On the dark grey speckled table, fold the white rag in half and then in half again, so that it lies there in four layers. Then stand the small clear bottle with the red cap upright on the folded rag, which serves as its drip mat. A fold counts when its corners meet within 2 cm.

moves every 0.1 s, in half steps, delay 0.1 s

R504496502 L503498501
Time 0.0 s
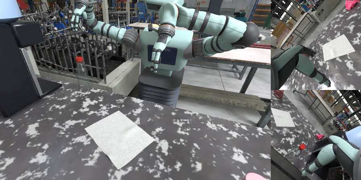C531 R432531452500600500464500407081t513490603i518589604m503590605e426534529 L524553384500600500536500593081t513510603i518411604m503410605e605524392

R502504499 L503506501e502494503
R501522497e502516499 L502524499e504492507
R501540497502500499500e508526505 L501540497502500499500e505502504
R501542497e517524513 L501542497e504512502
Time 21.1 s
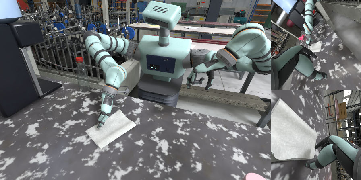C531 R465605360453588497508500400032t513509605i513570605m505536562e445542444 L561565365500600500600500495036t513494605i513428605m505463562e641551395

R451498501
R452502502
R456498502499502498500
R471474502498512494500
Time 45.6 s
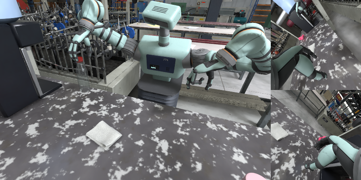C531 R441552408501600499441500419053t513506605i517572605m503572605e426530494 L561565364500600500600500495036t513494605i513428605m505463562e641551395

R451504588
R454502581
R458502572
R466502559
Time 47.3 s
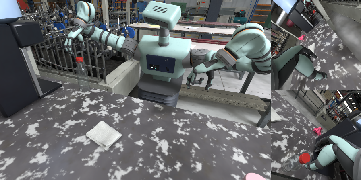C531 R429558431500600500441500420053t513506605i517572605m503572605e422544516 L561565364500600500600500495036t513494605i513428605m505463562e641551395

R503542505t500504500i500496500m500495500
R502530503
R501516502m500499500
Rt501510499i500493499m500497499
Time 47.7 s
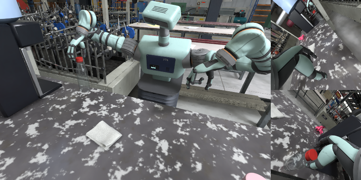C531 R429564431500600499441500420046t513510605i517568605m503568605e422546518 L561565364500600500600500495036t513494605i513428605m505463562e641551395

Rt500501500i500499500m500499500
Rt500507500i500495500m500496500
Rt500501500i500499500m500499500
Rt500507500i500493500m500493500
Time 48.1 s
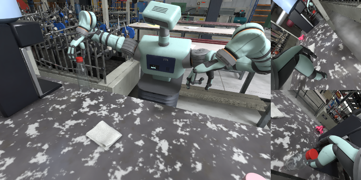C531 R429564431500600499441500420036t513516605i517564605m503565605e422546518 L561565364500600500600500495036t513494605i513428605m505463562e641551395

Rt500504500i501495500m500489500
Rt500504500
Rt500499500i500501500m500495500
Rt500509498i500496499m500500499
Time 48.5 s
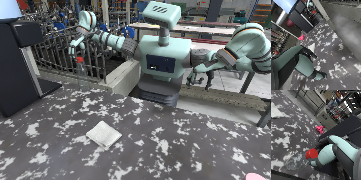C531 R429564431500600499441500420029t513517605i518560605m503558606e422546518 L561565364500600500600500495036t513494605i513428605m505463562e641551395

Rt501520495i499489497m500497498
Rt502529490i499483495m500493497
R502496503t502526491
R502494503i500482495m501490497
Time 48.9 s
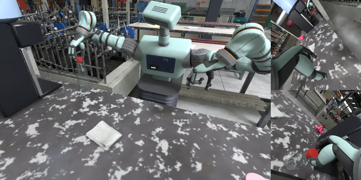C531 R429564432500600499441500420026t513521604i517560605m503559605e422546518 L561565364500600500600500495036t513494605i513428605m505463562e641551395

R501486502
R501476502
R502462503
R502452503
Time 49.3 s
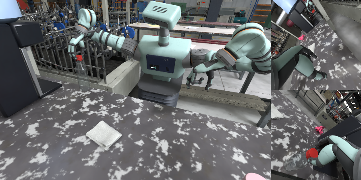C531 R429559432500600499441500419026t512520604i519559605m504558605e422545517 L561565364500600500600500495036t513494605i513428605m505463562e641551395

R503464501
hold
hold
Rt504526491
R503496498
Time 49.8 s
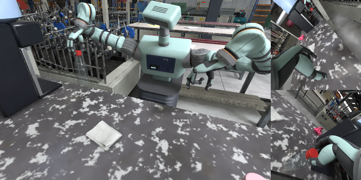C531 R429555431500600499441500420026t512520604i519559605m504558605e422544516 L561565364500600500600500495036t513494605i513428605m505463562e641551395

R518492472500498500500
R534486441500494500500
R542484421500494500500
R547486413500494500500
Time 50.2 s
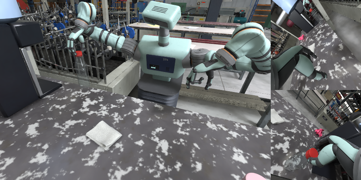C531 R433554423501600500443500418026t513520604i519559605m504558605e423537505 L561565365500600500600500495036t513494605i513428605m505463562e641551395

R549488412498492501500
R549488412498492501500
R549490412497492499500t503525492i498483495m500491497
R549492412497492499500
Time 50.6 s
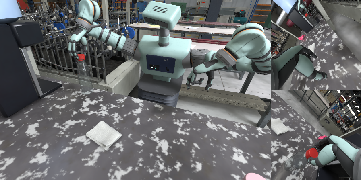C531 R443552403500600501447501415026t513520604i519559605m504558605e427529486 L561565364500600500600500495036t513494605i513428605m505463562e641551395

R549492412498492501500
R549492412498492501500
R547494413497494499500e546488416
R547496413497494499500
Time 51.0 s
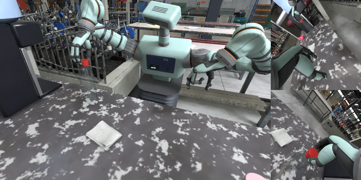C531 R453551383500600501452501412026t514520604i518559605m504558605e436526468 L561565364500600500600500495036t513494605i513428605m505463562e641551395

R549496412497492499500
R548498411497492499500
R546500412498494501500
R545504415497496502500
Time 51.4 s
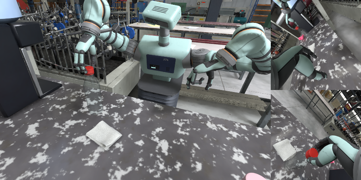C531 R463551363501600501457502410026t514520604i518559605m504558605e449526450 L561565364500600500600500495036t513494605i513428605m505463562e641551395

R540512425
R533522439497498499500t501524492m500492497
R520532464
R508540486
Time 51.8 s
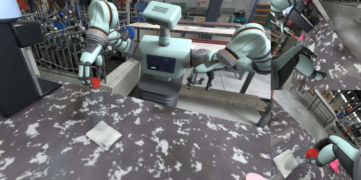C531 R472556347501600501459501409026t514520604i518559605m503558605e461531438 L561565364500600500600500495036t513494605i513428605m505463562e641551395

R500534500
R498524504t501518495i499487497m501494498
Rt500506499i500496499m500498499
R499500506t500499500i500501500m500501500
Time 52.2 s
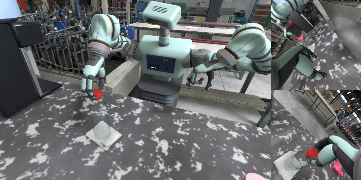C531 R472563346501600500459500409026t513520604i518559605m503558605e459534438 L561565364500600500600500495036t513494605i513428605m505463562e641551395

Rt500499500i500501500m500501500
Rt500499500i500502500m500502500
R499498503t500498500i500502500m500502500
Rt500494500i500506500m500506500
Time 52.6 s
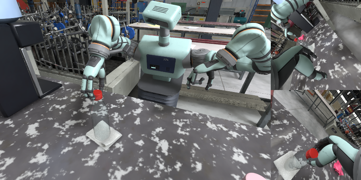C531 R472563346501600500459500409031t513517605i518562605m503560605e459534438 L561565364500600500600500495036t513494605i513428605m505463562e641551395

Rt500490500i500510500m500509500
Rt500492500i500507500m500508500
hold
hold
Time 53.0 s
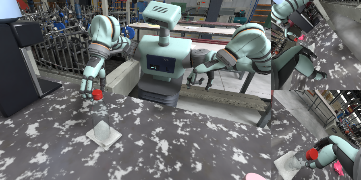C531 R472563346501600500459500409048t513509605i518570605m503569605e459534438 L561565364500600500600500495036t513494605i513428605m505463562e641551395

hold
Rt499500500
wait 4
R498498504
hold
R499496506
R499496506
hold
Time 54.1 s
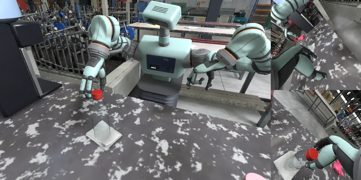C531 R472563346501600500459500409049t512508605i518570605m503570605e459534438 L561565364500600500600500495036t513494605i513428605m505463562e641551395

hold
L468506490506488501500t500505500i500494500
L436514474512478500500t500510500i500489500
L419520466514472500500t500515499i500485499
L414522465513468501500i500489498
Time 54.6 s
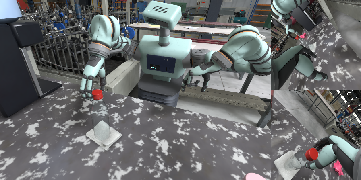C531 R472563346501600500459500409049t512508605i518570605m503570605e459534438 L552568361500600506600500505047t512501605i513420605m505463562e632552390

L414522465513468501500
L414522465514468503500
L414522465513468506500e428504479
L414524465511468507500t500501500e424508482
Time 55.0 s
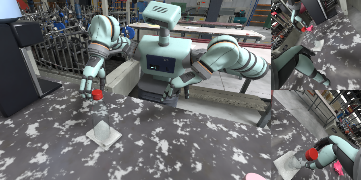C531 R472563346501600500459500409049t512508605i518570605m503570605e459534438 L533573353496598517596499529058t512510603i513415605m505463562e617553384

L415524466511468507500
L413528467511468507500
L414528469510468508500
L416530473510468508500
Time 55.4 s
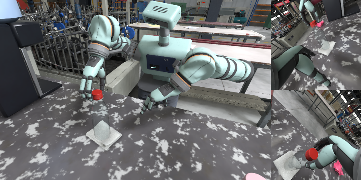C531 R471563346501600500459500409049t512508605i518570605m503570605e459534439 L514579345487596525587499550059t512511603i513415605m505463562e600556382

L417536477511466510500
L417542481509466511500
L425550493506470510500
L435556506506474510500
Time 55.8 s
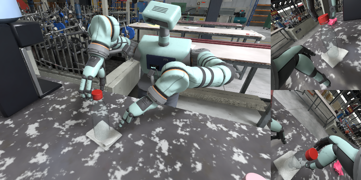C531 R471563346501600500459500409049t512508605i518570605m503570605e459533439 L496588340474592529572499569059t512511603i513415605m505463562e585560383

L449554516
L460550518
L475546516498498501500e474522504
L489542509
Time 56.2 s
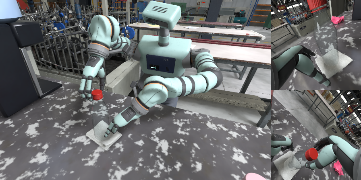C531 R471563346501600500459500409049t512508605i518570605m503570605e459534439 L485600343469591528566499575059t512511603i513415605m505463562e579565384

L499528503
L504518500
L508514497
L511512495
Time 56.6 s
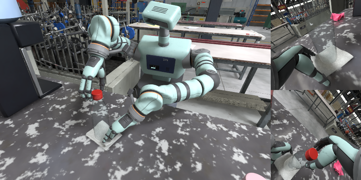C531 R471563346501600500459500409049t512508605i518570605m503570605e459534439 L485607343468591528566500575059t512511603i513415605m505463562e580568384

L511508495
L510506496
L506504498
L504502500
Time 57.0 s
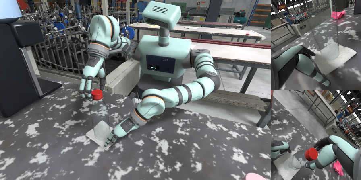C531 R471563346501600500459500409049t512508605i518570605m503570605e459534439 L486609341468591528566500575059t512511603i513415605m505463562e580570383

hold
L504494502
L504484502
L506470501
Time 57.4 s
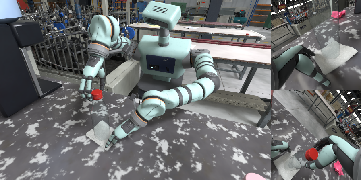C531 R471563346501600500459500409049t512508605i518570605m503570605e459534438 L486609341468591528566500575059t512511603i513415605m505463562e581569383

L514452496
L520442494
L515458498
hold
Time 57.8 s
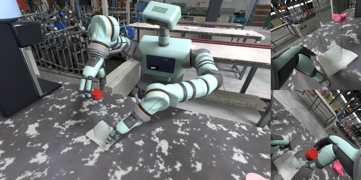C531 R471563346501600500459500409049t512508605i518570605m503570605e459534439 L489600339468591528566500576059t512511603i513415605m505463562e583565383

hold
hold
R502490503t500495500i500506500m500506500 L532476494497506495500
R502478503t500494500m500507500 L564456488493512493500
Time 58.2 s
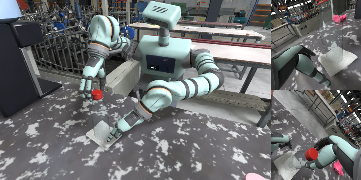C531 R471563346501600500459500409049t512508605i518570605m503570605e459534438 L490599339469591528566500575059t512511603i513415605m505463562e584564383

R503462505 L583446497490514492500
R503450508 L592448508489514490500e570470494
R503440519 L594450518490516488500
R506432536e510468515 L594454528490516488500
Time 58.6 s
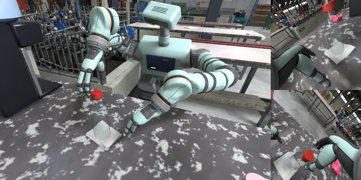C531 R472554347501600500459500409061t512503605i518576605m503576605e462530439 L508589338478595523573501568059t512511603i513415605m505463562e601557381

R508436561 L590458533489516490500
R509448585 L585460534489514490500
R511464595 L575464533492512491500
R511476595 L559472526495512492500
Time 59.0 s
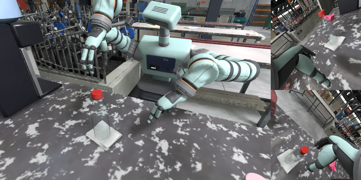C531 R474542361500600499459499409061t512502605i518576605m503576605e454521451 L528580344487598516580501560059t512511603i513415605m505463562e618553384

R509486582 L534484516
R506492562 L510494505499502498500
R503496534
hold
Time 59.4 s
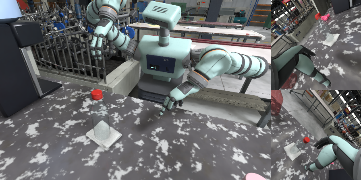C531 R476540377501600499459500409061t512502605i518576605m503576605e448518460 L534578346490598514583500556059t512511603i513415605m505463562e622552386

hold
hold
hold
hold
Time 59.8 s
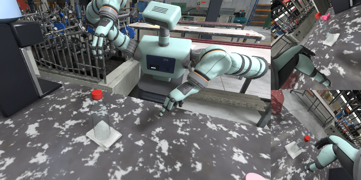C531 R476540377501600500459500409061t512502605i518576605m503576605e448518460 L534578346490598514583500556059t512511603i513415605m505463562e622552386

hold
hold
hold
hold
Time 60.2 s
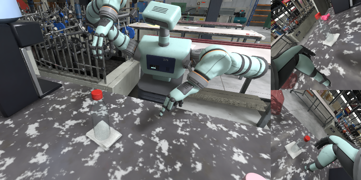C531 R476540377501600500459500409061t512502605i518576605m503576605e448518460 L534578346490598514583500556059t512511603i513415605m505463562e622552386

hold
hold
hold
hold
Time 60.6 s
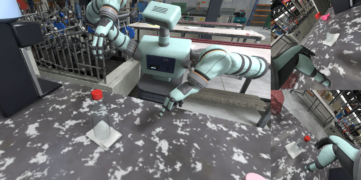C531 R476540377501600500459500409061t512502605i518576605m503576605e448518460 L534578346490598514583500556059t512511603i513415605m505463562e622552386

done
